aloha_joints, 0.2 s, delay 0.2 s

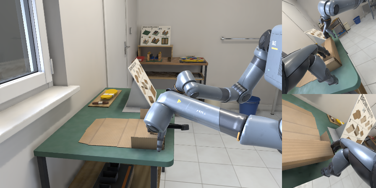R joints 15 16 -31 102 -14 -95 71, 557 -175 52, 0 1 -100, 78 -63 0, 62, tips 17 8 123, 27 87 125, 6 87 124, -16 85 121. L joints 28 44 -27 91 97 -65 -60, 573 137 67, 6 -29 -95, -15 94 -30, 83, tips 17 1 124, 28 -97 124, 6 -100 124, -17 -96 121. Torso joints 631. Base. Camera 514 920 489, 15 -94 -29, -99 -16 -1
[0.492, 0.769, -0.474, 1.591, 1.687, -1.130, -1.052, 0.87, 0.017, 0.001, 0.124, 0.028, -0.097, 0.124, 0.006, -0.100, 0.124, -0.017, -0.096, 0.121, 0.258, 0.272, -0.545, 1.783, -0.249, -1.653, 1.244, 0.65, 0.017, 0.008, 0.123, 0.027, 0.087, 0.125, 0.006, 0.087, 0.124, -0.016, 0.085, 0.121, 0.631, 0.000, 0.000, 0.000]

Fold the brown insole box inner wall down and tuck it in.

[0.443, 0.820, -0.440, 1.610, 1.730, -1.182, -1.107, 0.70, 0.016, 0.002, 0.124, 0.028, -0.096, 0.124, 0.006, -0.086, 0.125, -0.017, -0.096, 0.121, 0.233, 0.218, -0.607, 1.805, -0.312, -1.726, 1.294, 0.63, 0.017, 0.008, 0.123, 0.029, 0.102, 0.123, 0.006, 0.068, 0.121, -0.016, 0.085, 0.121, 0.630, 0.000, 0.000, 0.000]
